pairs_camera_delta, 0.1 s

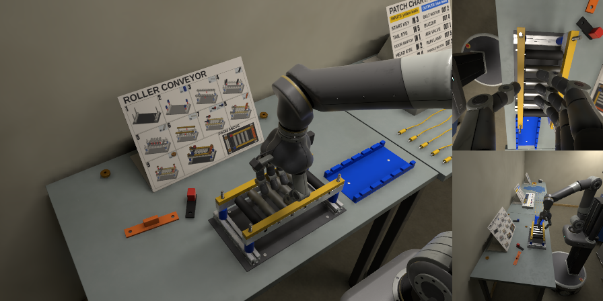R 132 93 866, -1 73 68, -54 -58 61, 27, tips 0 -26 176, 30 25 178, 0 24 178, -30 25 178. Base. Camera 1635, -1 -74 -67

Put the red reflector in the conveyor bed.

position x=-7 y=-2 z=+3 rotation rx=+0.1 ry=-1.0 rz=-1.2 grip=+2 thumb thumb_x=+0 thumb_y=-2 thumb_z=+0 index index_x=+0 index_y=+1 index_z=+0 middle middle_x=+0 middle_y=+2 middle_z=+0 ring ring_x=+0 ring_y=+1 ring_z=+0 | base forward=+0 left=+0 turn_left=+0.0
